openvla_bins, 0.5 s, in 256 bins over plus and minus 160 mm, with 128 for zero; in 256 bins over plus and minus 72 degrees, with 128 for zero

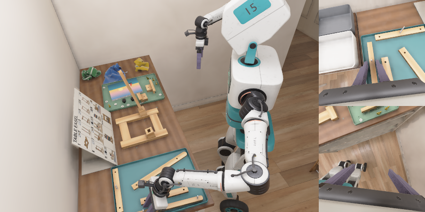R 263 -293 1455, 8 72 69, 23 -69 69, 128. L -55 458 982, -33 74 58, -21 -66 72, 30. Base. Camera 1042, -9 -72 -69

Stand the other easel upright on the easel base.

128 128 128 128 128 128 255 128 139 138 128 128 128 60 128 128 128
